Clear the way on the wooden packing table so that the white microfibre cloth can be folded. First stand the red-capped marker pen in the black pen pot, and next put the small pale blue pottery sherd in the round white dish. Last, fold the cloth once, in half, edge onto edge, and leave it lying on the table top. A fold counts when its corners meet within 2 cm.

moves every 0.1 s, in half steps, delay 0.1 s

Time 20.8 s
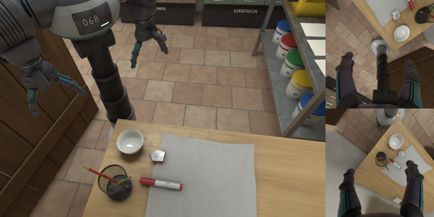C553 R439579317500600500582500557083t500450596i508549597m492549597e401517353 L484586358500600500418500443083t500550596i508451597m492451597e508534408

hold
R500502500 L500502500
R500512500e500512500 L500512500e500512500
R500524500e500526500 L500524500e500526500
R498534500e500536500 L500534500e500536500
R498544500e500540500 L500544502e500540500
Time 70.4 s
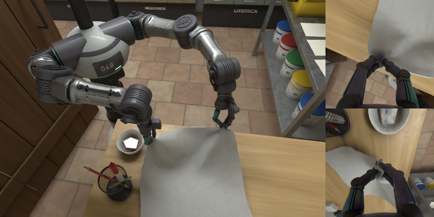C553 R482629325510599498518500598000t500494596i508502597m492503597e424585341 L539629334508590457401502486000t500508596i508500597m492499596e516595405

R512434571499500488500 L532424523476526495500
R512432571499500488500 L533422525476526495500m500517489
R510428570498500490500 L529420526476524495500
R508422562498500490500 L524416531477514497500
R507416556499500488500e497468531 L519410539479506499500
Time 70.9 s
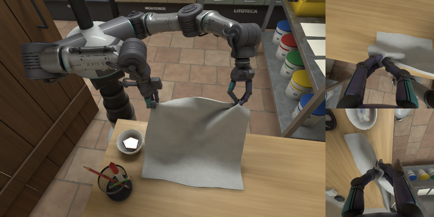C553 R486610344520598496518500598000t500494596i508502597m492503597e422572349 L547608340500578438401506508000t500508596i508500597m492500596e518590412

R506410552499500488500e499472533 L514410544482500500500
R505414548498500490500 L510416545486496501500
R503436540498500492500 L507436539
R503464532499500494500 L505462532500498500500
R502494518499500496500 L502494516506498501500
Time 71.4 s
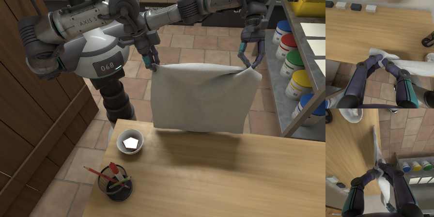C553 R487591356528596495518500598000t500494596i508502597m492503597e422567357 L551588350500570429400507507000t500508596i508500597m492500596e518584418

R501518504 L500516502510498500500
R496528482 L496526474504496499500
R491528461 L490530449494496499500
R488528441 L487532427484494500500
R488530429 L484532413478492501500
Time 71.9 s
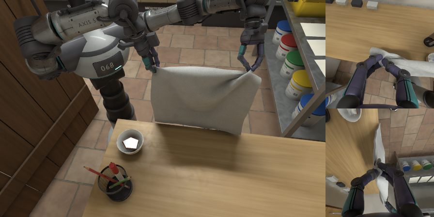C553 R487595353530595494518500598000t500494596i508502597m492503597e419568352 L550592345502570429400507504000t500508596i508500597m492500596e518586414

R485536419501500504500 L483536409476492502500
R484542415502500508500 L483544409473492500500
R486550415502500510500 L484552415473490500500
R486558415500500510500 L486560423477488499500
R486566421501500512500 L487568435483486498500
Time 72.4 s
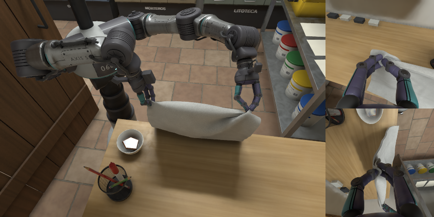C553 R483605332525597496518499598000t500494596i508502597m492503597e419574345 L545603323507554416400506495000t500508596i508500597m492500596e516594406

R486574429503500512500 L490574449489486498500
R491582451502500510500 L493582469496490499500
R496588474500500508500e509548477 L496588484502494500500
R500590500500500510500 L501592506511502502500
R505588519501502512500 L506590525519510502500
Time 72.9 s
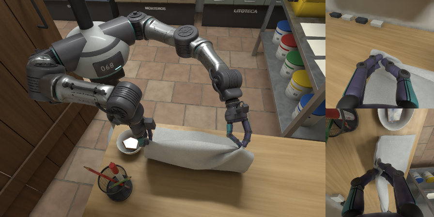C553 R480629317515599498518500598000t500494596i508502597m492503597e422589338 L543627311516548414401506485000t500508596i508500597m492500596e513608399

R506576536501500512500 L508580541525514502500
R506562544503500512500 L507568548529518501500
R506548544503500512500 L505554548531518501500
R506536542502500510500 L505544546529516499500
R504522534502500508500 L502530536522512499500
